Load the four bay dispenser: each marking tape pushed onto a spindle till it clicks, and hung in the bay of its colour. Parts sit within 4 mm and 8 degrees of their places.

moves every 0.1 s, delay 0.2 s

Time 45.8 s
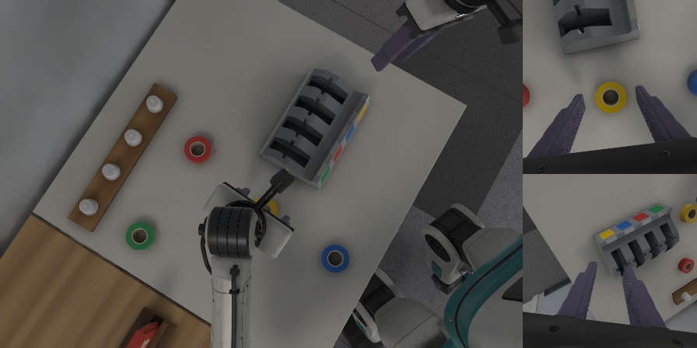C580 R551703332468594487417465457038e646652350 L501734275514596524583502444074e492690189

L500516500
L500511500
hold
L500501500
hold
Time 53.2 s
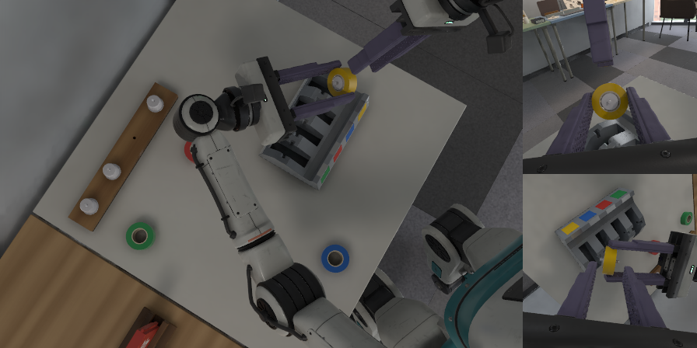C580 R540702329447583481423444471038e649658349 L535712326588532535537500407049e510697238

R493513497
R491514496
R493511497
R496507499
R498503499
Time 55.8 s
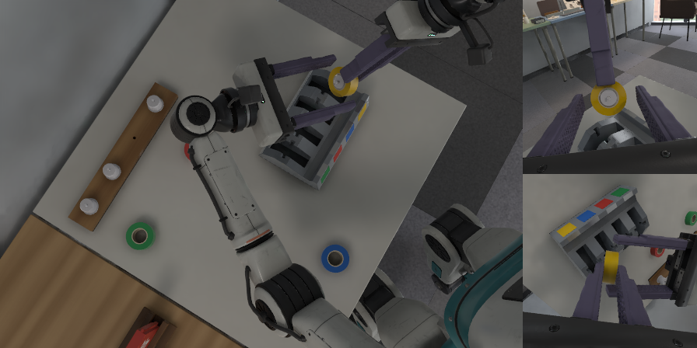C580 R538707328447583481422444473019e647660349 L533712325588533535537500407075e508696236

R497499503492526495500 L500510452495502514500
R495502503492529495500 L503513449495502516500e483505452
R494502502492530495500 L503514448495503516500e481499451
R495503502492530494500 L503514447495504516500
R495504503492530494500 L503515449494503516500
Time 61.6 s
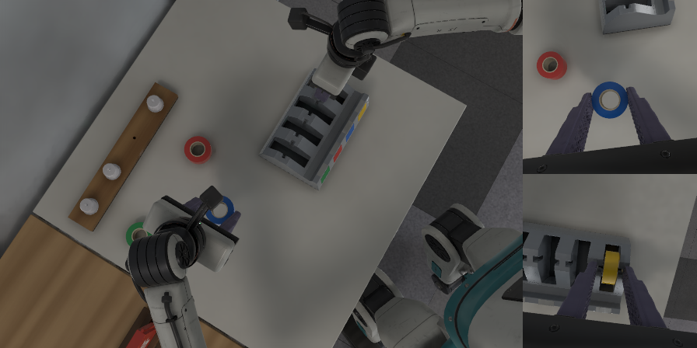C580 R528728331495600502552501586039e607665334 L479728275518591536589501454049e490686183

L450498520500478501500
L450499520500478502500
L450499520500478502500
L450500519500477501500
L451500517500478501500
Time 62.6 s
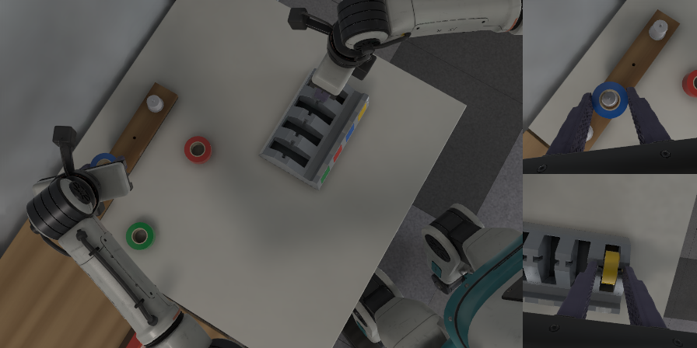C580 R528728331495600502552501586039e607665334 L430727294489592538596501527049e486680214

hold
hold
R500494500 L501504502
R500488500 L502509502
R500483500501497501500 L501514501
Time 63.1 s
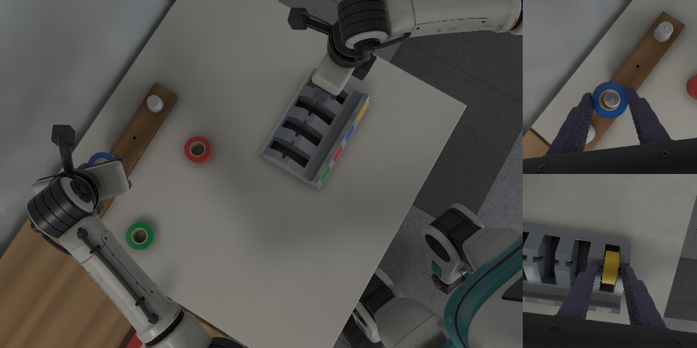C580 R528728331495600502552501586039e607665334 L430727294488592538596502527049e486680214

R500482500502494502500 L500515501
R500485499505487503500 L500515500
R501490499507480505500 L500514500
R500493498507477506500 L500513500
R500494498508477506500 L500511500
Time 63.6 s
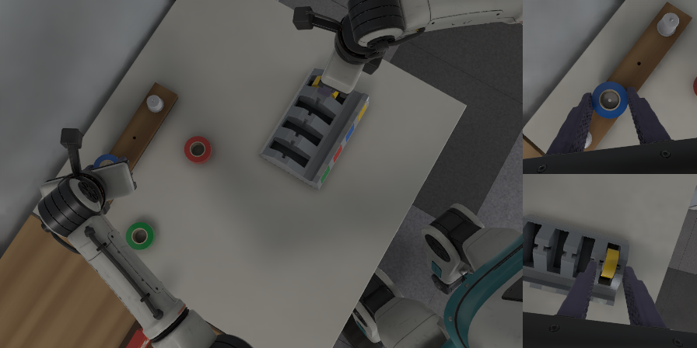C580 R528719330490599506538498592039e609661336 L430735295488592538596502527049e487682214

R500494497508476506500 L500507500
R500494497508476506500 L501503499
R500495497508476506500 L501500500
R499494497508476506500 L502495500
R499493497507476506500 L507488502502502499500
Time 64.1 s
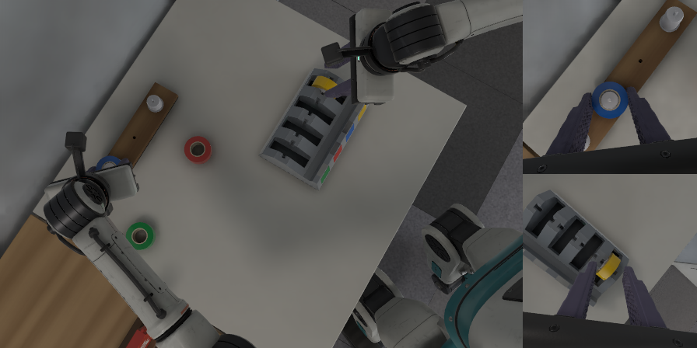C580 R529716328474596514494484599039e618660342 L430738295487591538596502527049e488683214

R500493496507476506500 L514482504504506498500
R501494495508476506500 L530483508507512496500
R500494495508476506500 L546485512511518495500e503510482
R500494495508476506500 L553486514513521494500e505511482
R500493495507476507500 L555485514513522493500
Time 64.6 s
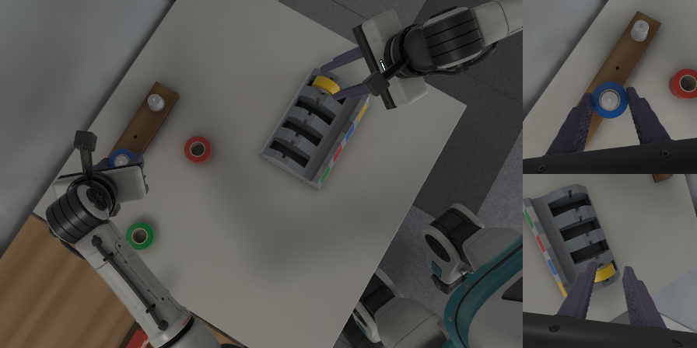C580 R529712326456589512454467582039e628660346 L441731297497588547599496514049e488685211

R501494495507476507500 L555486513513522493500
R501494495508476506500 L556487513513522493500
R501493494508476506500 L556487513514522493500
R501493494508475506500 L556487512514522493500
R502493494508475506500 L556487512513522493500
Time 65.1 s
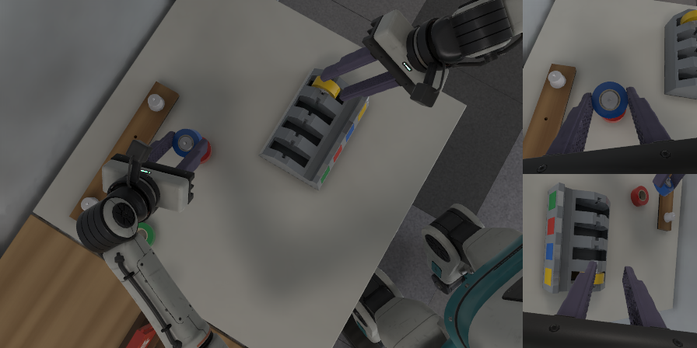C580 R530709323443582501428449547039e638660348 L471723305529573562595487471049e492691205

R502493494508476506500 L556488511513522494500
R502494494508476507500 L556489510513522494500
R502494494508476507500 L556489509513522494500
R503493494508476506500 L555489509513522494500
R503494494508476506500 L552489508513521494500
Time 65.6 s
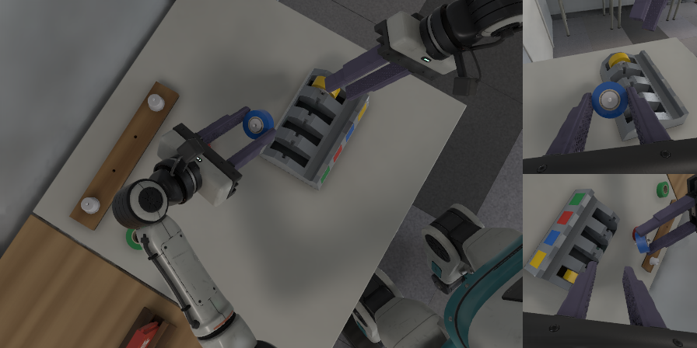C580 R531705320436575485424436502039e646659349 L502716310562552558572490432049e498698210

R502495495506480505500 L542491506510517495500
R502497496504486503500 L530494504507512496500
R501499498503493502500 L515497501504506498500
R500499499501498501500 L504499500501502499500
hold
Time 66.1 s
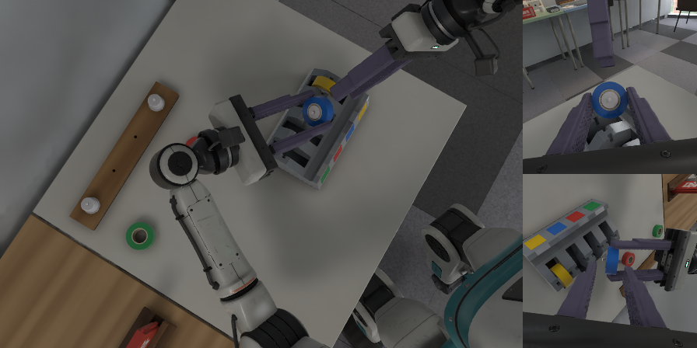C580 R532703318437572470435431469039e648660349 L525711314583535544546500411049e505701222

R500500500 L500500500
R499501500
R497504498
R494508497
R491511496
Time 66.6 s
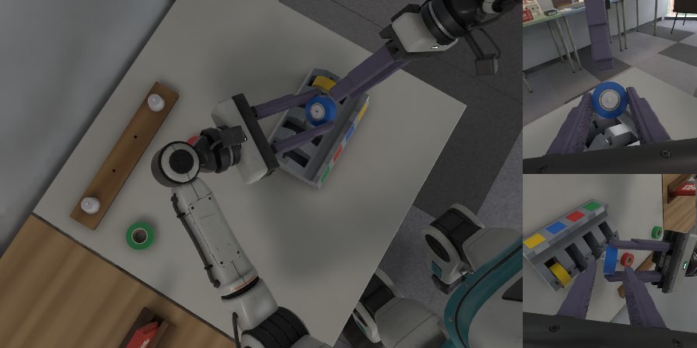C580 R532703317437572470435431468039e647660349 L525711313583535543546500411049e505701222

R490512495
R492510495
R495506497
R497503499
hold
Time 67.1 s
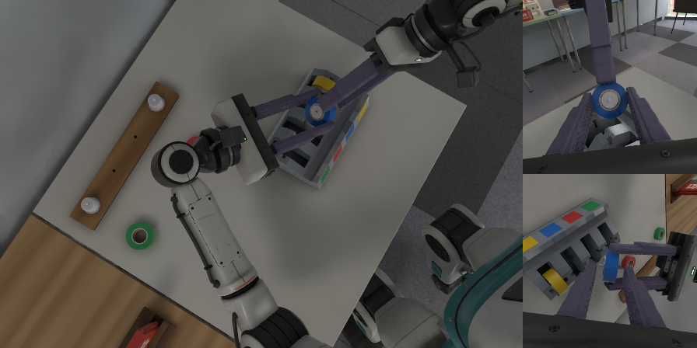C580 R528708315437572470435431469039e643663348 L525711313583535543546500411049e504701222

hold
R501499500500500500462
R500500500
hold
hold
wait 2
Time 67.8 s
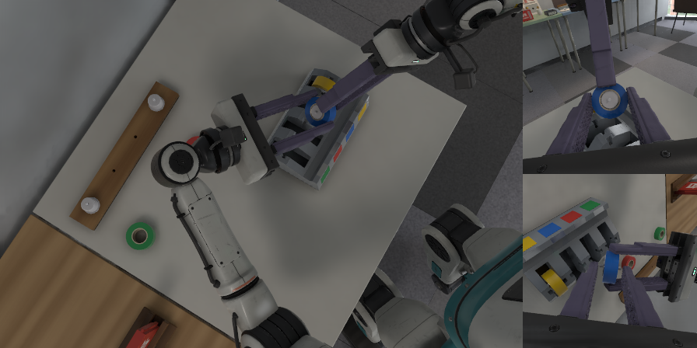C580 R527709315437572470435431469019e643663348 L525711313583535543546500411049e504701222

hold
hold
L500500500500500500525
hold
hold
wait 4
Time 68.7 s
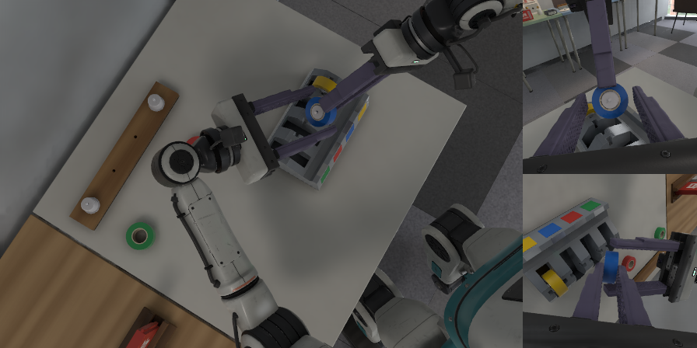C580 R527709315437572470435431469019e643663348 L525711313583535543546500411074e505701222

hold
R502497501 L498499499
R506492503 L494497497
R507490505498506499500 L489497496499499501500
R504492505495514496500 L484499495497497503500
R500496505492521494500e499489502 L480502495495494504500
R497500505491526493500 L478505497492491506500
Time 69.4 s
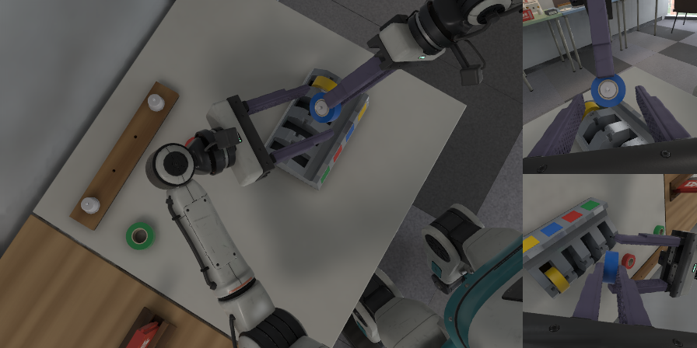C580 R529706316437572472434431472019e645662349 L523711312583536543547500412074e503700221

R496502504490529493500 L477507498491489507500
R496503503490530493500 L477508498491489507500
R496503503490530492500 L477509498491489507500
R496503503490530492500 L477509498490489508500
R496504504489531493500 L477509498490489508500
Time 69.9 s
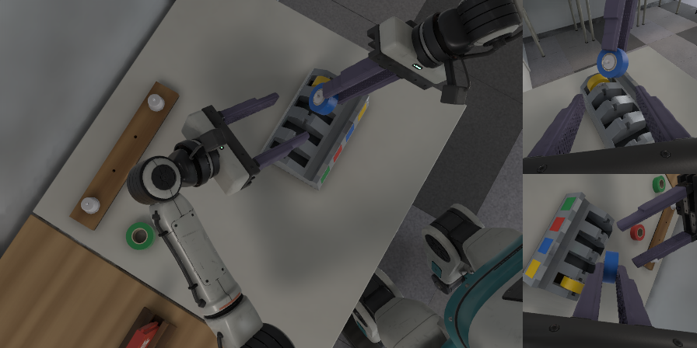C580 R528706318437577490423440520019e641658349 L511713311570551550561493421074e499697216

R497504504489531493500 L477509498491489508500
R498505503490530493500 L477510497491489507500
R498505502490530492500 L477510496491489507500
R498505502490530492500 L478510497491489507500
R498505501490530493500 L477510497490489508500
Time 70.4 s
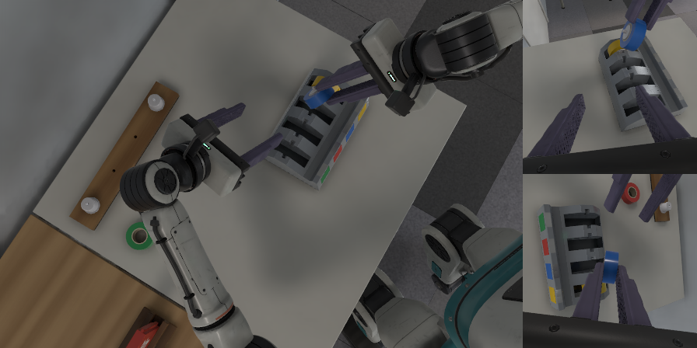C580 R525708320451587509446462575019e626658345 L496719309548571552579490440074e495694212

R498505501490530493500 L477511496490489508500
R498506501490530493500 L477510496491489507500
R498506500490529493500 L477511495491489507500
R498506500490529493500 L476511495490489508500
R498506499490530493500 L477512495490489508500
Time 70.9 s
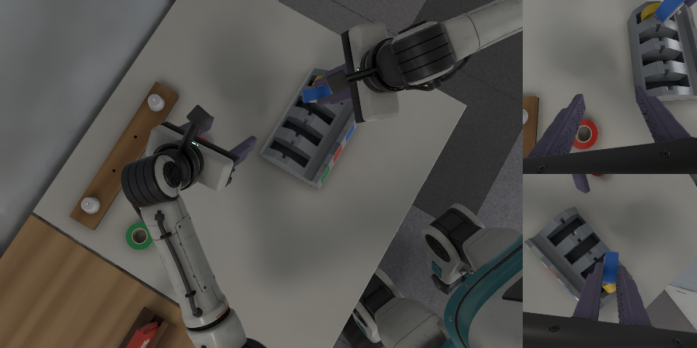C580 R524711321469594514489482598019e614658340 L485724307529584546590492457074e492691212

R498506499490530492500 L477512495491489508500
R499505499491526493500 L480511496492491507500
R499504499494520495500 L485508497494493505500
R499503500496513498500 L491504498496495503500
L496502499
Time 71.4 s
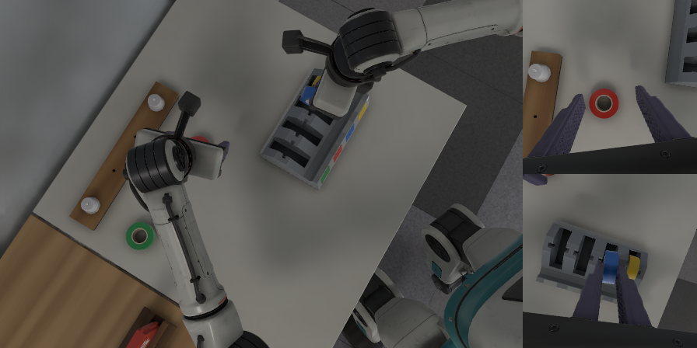C580 R522714321491599506545499590019e602659332 L472731305507594533598500478074e491688216

R500500500500501500500
hold
hold
R500501500 L500506500
R500503500 L500513500
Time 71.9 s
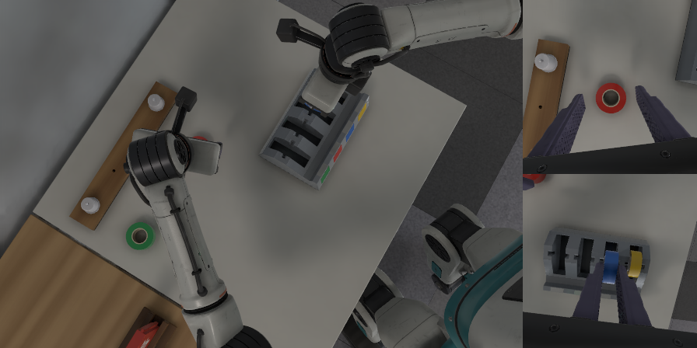C580 R522715321493600504552500586019e601659331 L470732304504595531598501482074e491688217

R500505500 L501518500
R501505500 L500519500
R501506500 L500515501
R500507500 L500511500500500500460
R500508501 L500506500500500500460
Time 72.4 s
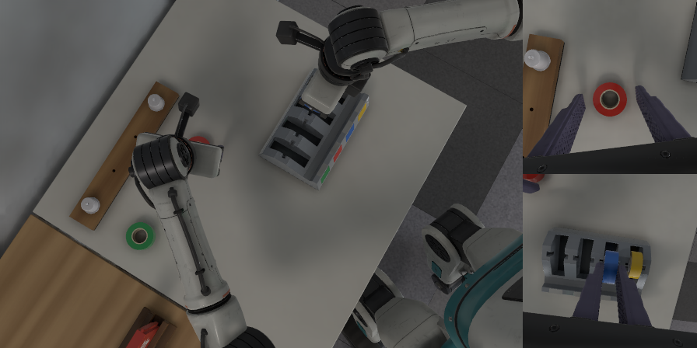C580 R522717321492600504552500586019e602660331 L470740304504595531598501482074e493690216

R501508501 L500502500500500500460
R501507501
R500506500
R500507500 L500499500500500500460
R500507500 L500499500500500500490e497497498
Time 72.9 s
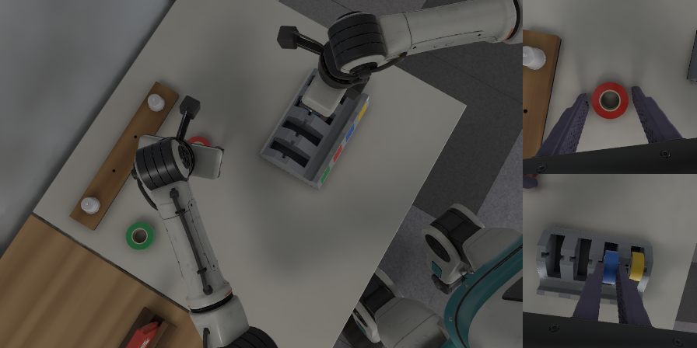C580 R523721321493600504552500586019e602662331 L470742304505595531598501482049e493691216

R500504500 L500499500500500500490
L500500500500500500490
hold
hold
hold
hold
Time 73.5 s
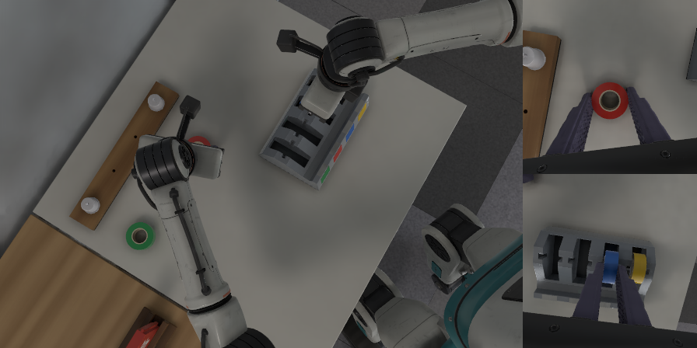C580 R522723321493600504552500586019e602663331 L470742304505595531598501481049e492690216

hold
R500506500 L499494501
R500511499 L497486503500499500500
R500510499 L492479509500496500500
R500507500499500500520 L485475517500492500500
R500504500 L478476524500489500500
L474480529500487501500
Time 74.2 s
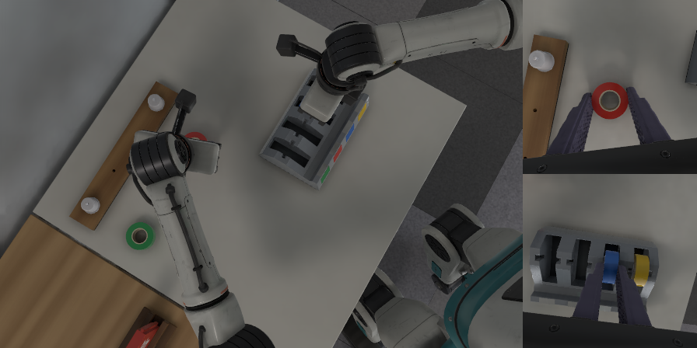C580 R522727321492600504552500586019e603665331 L468737306504595531599501484049e492688218

L472485531500486501500
R500500500 L472490531500486501500
L476496525500488501500
L482500518501491502500
L490501510
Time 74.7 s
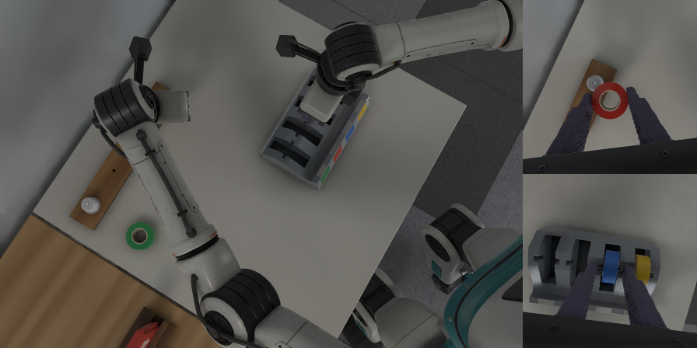C580 R522728321493600503552501586039e603665331 L455727322497595530600500508049e493675238

hold
L499500500500500500500
hold
hold
R500495500 L501504502
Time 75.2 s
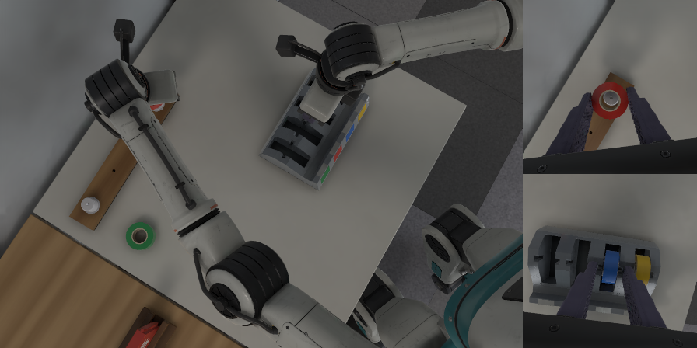C580 R522728321493600503552501586039e603665331 L450727327493595531599502516049e495669245

R500489500 L502509502
R500484501501499500500 L501513501
R502482502502496500500 L499515500
R505485502503489502500 L499515500
R508489504505482503500 L500515500
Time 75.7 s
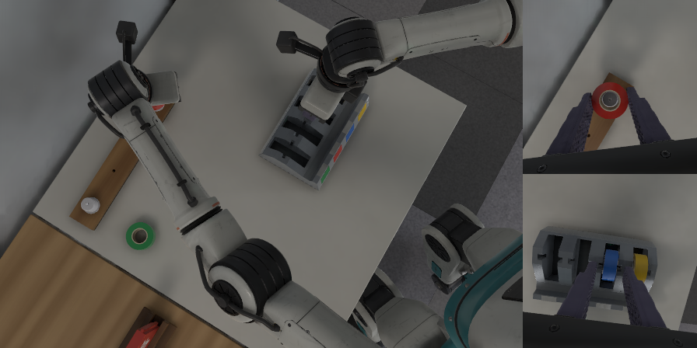C580 R522723321492600504551501586039e602663331 L450731327494595531599501516049e496670246

R509491505507478503500 L500514500
R509492504507477503500 L500512500
R509493504506477503500 L500506500
R509493504506477503500
R509493504507477504500 L500499500
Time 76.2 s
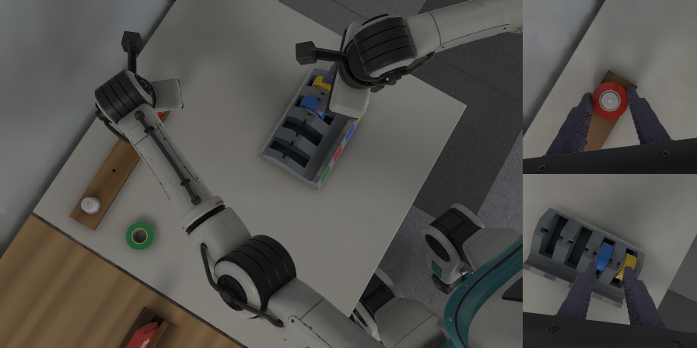C580 R527716323484598511516492598039e612660339 L450738327494595531599502516049e497671247

R509492504507477504500 L501494500
R509492504506477503500 L506487501502502499500
R509492503506477503500 L515482501504506497500
R509492502507478503500 L531483502508513494500e492517476
R509492503507478504500 L547484503512519492500
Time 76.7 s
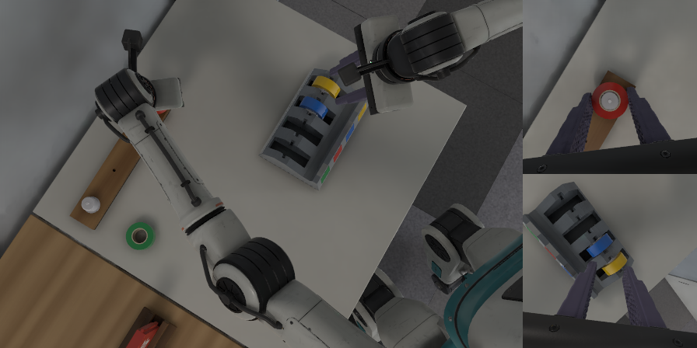C580 R532713325472595514477480595039e621658344 L451735328494595532599501515049e496672245

R509493503506477504500 L555485502514522490500
R510493503506477503500 L557485502515523489500
R510492502507477503500 L557486502515523489500
R509492502507477504500 L557485502515523489500
R509492503507477504500 L558485501515523489500
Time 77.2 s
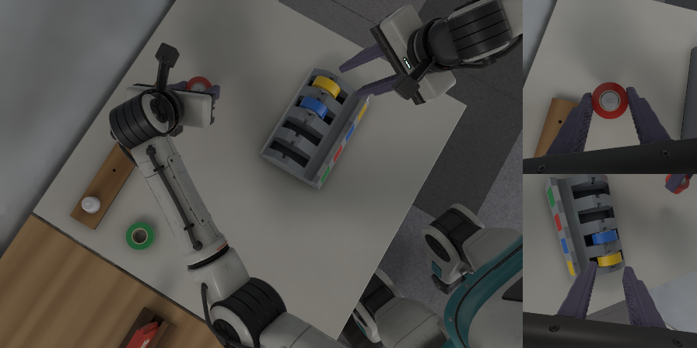C580 R538709326460591511441465573039e634656348 L476726329521585549597488480049e495685232

R510492502506477503500 L558486501515523489500
R510492502506477503500 L557486500514523489500
R510492502507477504500 L555486500514523490500
R510493501507477504500 L555487499515523490500
R510493501507477503500 L555487498515523490500
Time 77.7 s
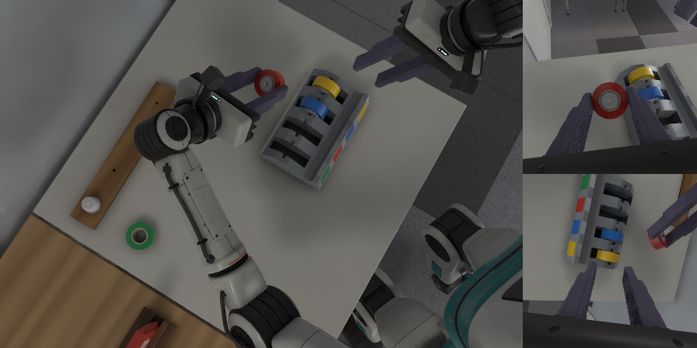C580 R543704327450587502419453536039e648655350 L507718329558562553575483437049e501693231

R510492501507477503500 L554487497514522490500
R510493502506478503500 L552488496514521490500
R509495501505482503500 L542491496511518492500
R506496500504487502500 L530494497508513494500
R503498500502493501500 L515496499504507497500
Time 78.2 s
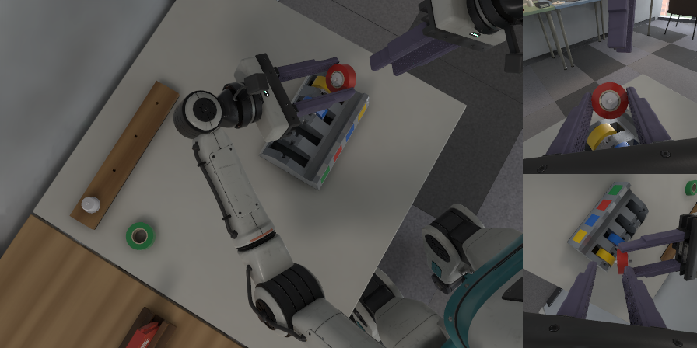C580 R550700328446583490417445489039e660654350 L539711327589533533536496407049e512697241

L504499500
hold
R500500500500500500500
hold
R500501500
R498504499
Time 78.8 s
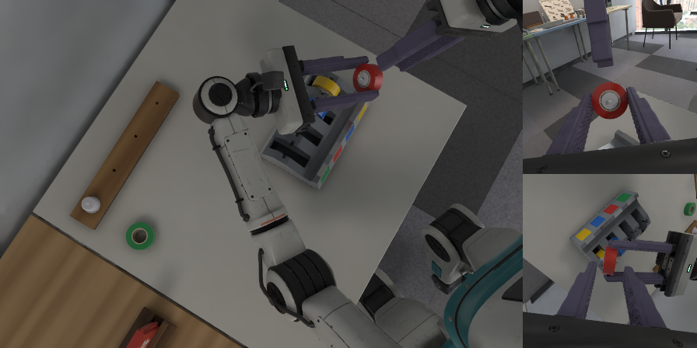C580 R551699328445583487420444480039e661654349 L545709327592528526527500404049e513696243

R495509499
R492513498
R491514497
R492511498
R495507499
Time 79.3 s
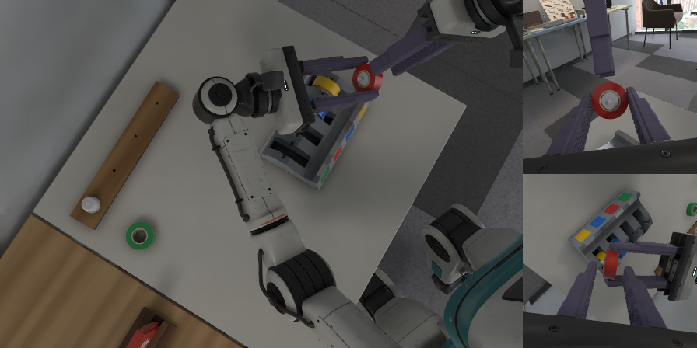C580 R548703328445583487420444480039e659656349 L545709327592528526527499404049e513696243

R498503499
hold
R500500500
R500500501500500500462
hold
R500500500
hold
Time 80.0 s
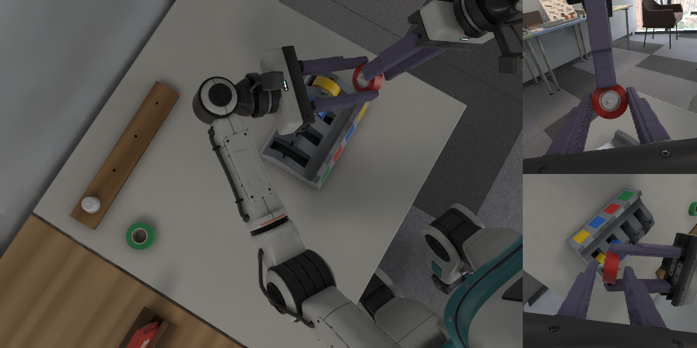C580 R547706327445583487420444480039e657658349 L545709327592528526527499404049e513696243

hold
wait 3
L500500500500500500525
hold
hold
hold
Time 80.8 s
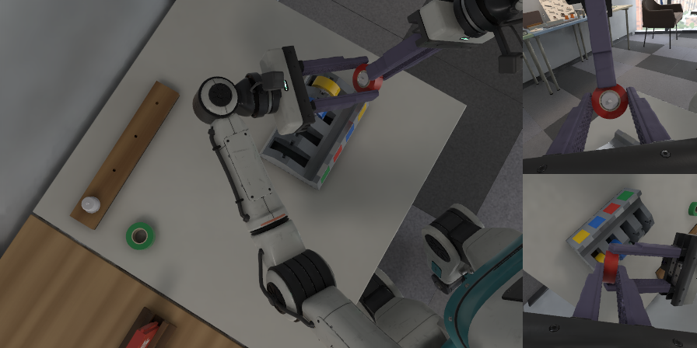C580 R547706327445583487420444480018e657658349 L545709327592528526527499404049e513696243

hold
hold
R501497500 L497499499
R505492501 L492497498
R505490501499505499500 L483498493498497501500
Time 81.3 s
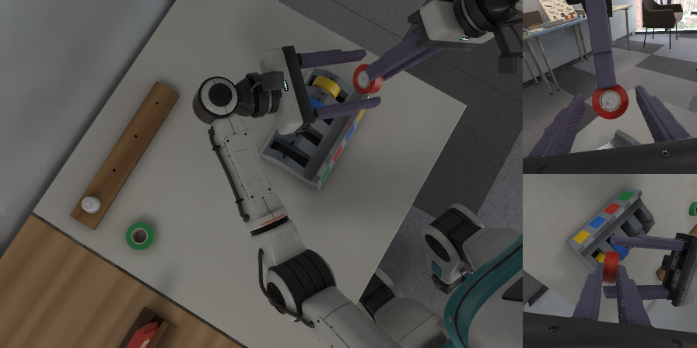C580 R547706327445583487420444480018e657657349 L545709326592528526527499404074e513696243

R500492500497512498500 L473500487495493504500
R493496497494519496500 L464504481492490506500
R488500495492525495500e478494502 L460507478489487508500
R486503495492528495500 L458509476488485509500
R485504494492528495500 L458509475488484508500e481500463
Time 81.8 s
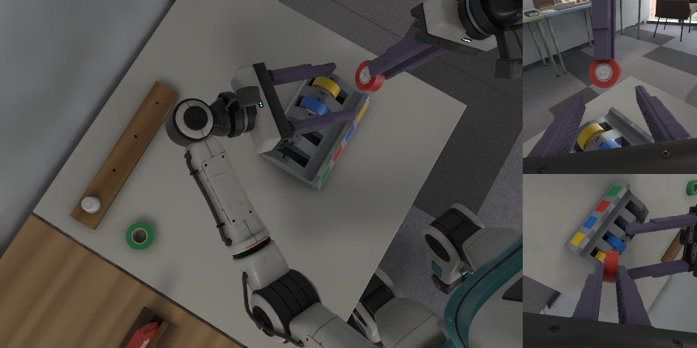C580 R545703326447585495415448507018e653655350 L529710319585540535542491410074e506698232

R485504494492529495500 L458510475488484508500e482497465
R486505493492529495500 L458510474488485509500e485496469
R486505493492529496500 L458510474487485509500
R486505493492529496500 L457510474487485509500
R486505493492529495500 L457511473488485509500
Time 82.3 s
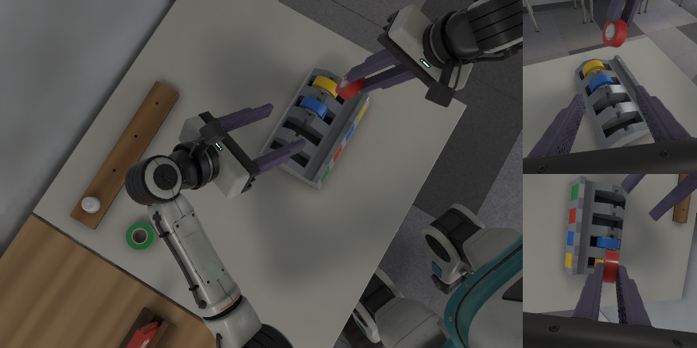C580 R537705322457590508429461559018e634654348 L505716304563562546569482430074e497696213

R486506493492529495500 L457512473488484509500
R486506492492529495500 L457511473487484509500
R487506492492529495500 L458511472487485509500
R487506492492529496500 L458511471488485509500
R487507491492528496500 L457512471488485509500
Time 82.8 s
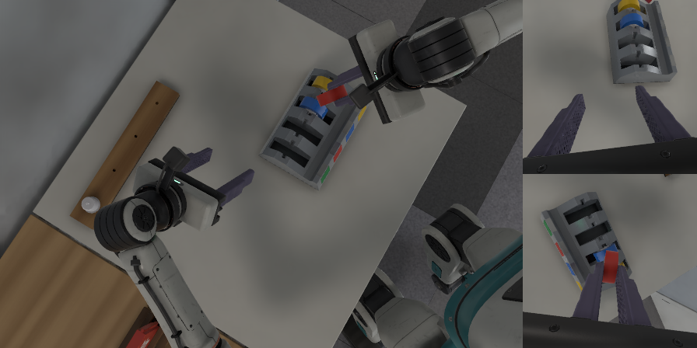C580 R529708319471595513465477591018e619655343 L484721291539581545588482456074e493692202

R486507491492528496500 L457512471487484509500
R486507491492529495500 L457512471487484509500
R487508491492529495500 L457512471488485509500
R487508490492528496500 L458512470488485509500
R488507491493525497500 L463510474489486508500
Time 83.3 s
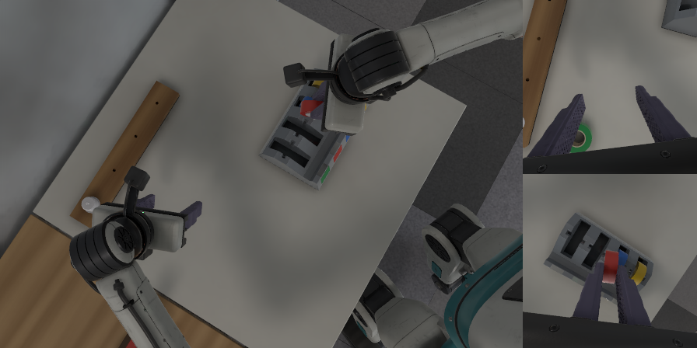C580 R521712314489599508524495597018e600656331 L457729273510595530599492491074e488686194

R491505493495519497500 L472508480491490506500
R494503496497512498500 L483505487494494504500
L493502495
L499501499500499501500
hold
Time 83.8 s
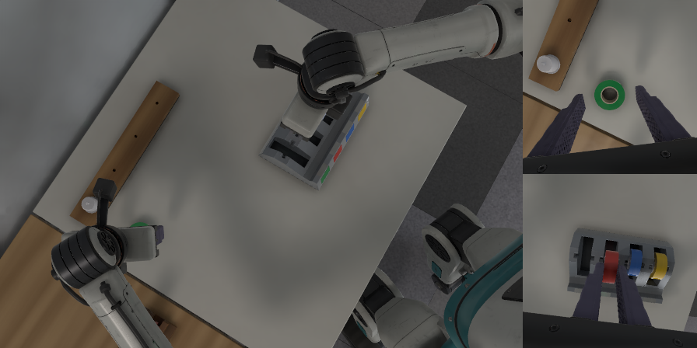C580 R516715311496600502552501585018e594657324 L444732264497599517600501508074e487683194

hold
R500502500 L500506501
R500504501 L500512501
R499505501 L501517501
R500505500 L501519501
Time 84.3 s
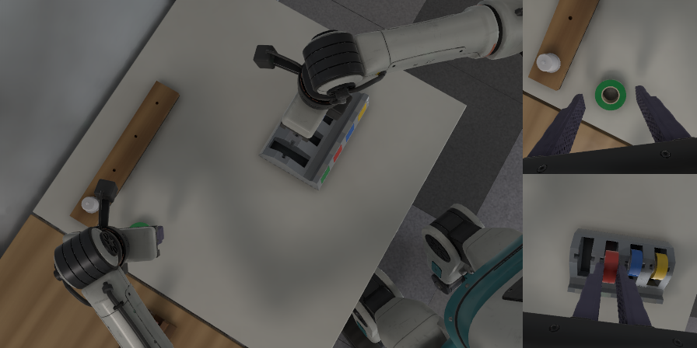C580 R516716311495600502552501586018e594657324 L444735264497598517600502509074e488684193

R500506500 L500517500
R500507501 L500511500500500500460
R500507501 L500505500500500500460
R501507501 L500502500500500500460
R500507500
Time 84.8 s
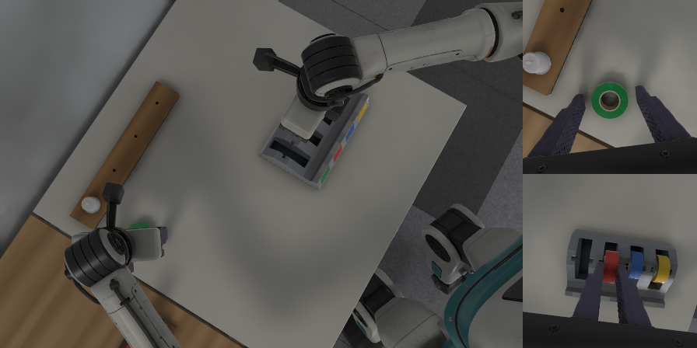C580 R516719311496600502552501586018e594658324 L445742264497598517600501509074e489687193

R500507500 L501500500500500500460
R500507500 L501500500500500500490
R500507500 L500500500500500500490
L500500500500500500490
R500501500 L500500500
